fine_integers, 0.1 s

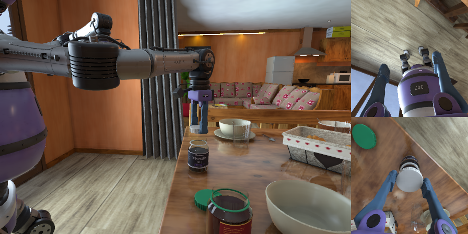R 568 -506 152, 0 0 -100, 34 94 -1, 57. L 445 -11 342, 0 0 -100, 0 -100 0, 100. Camera 119 -955 317, 60 77 -21, 79 -62 0
56815,-50637,15180,-5493,-30901,75,5703,44481,-1067,34212,31412,12,6,10000

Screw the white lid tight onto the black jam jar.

56818,-50752,13538,-5510,-30907,72,4739,44501,-1087,34196,31413,15,0,10000
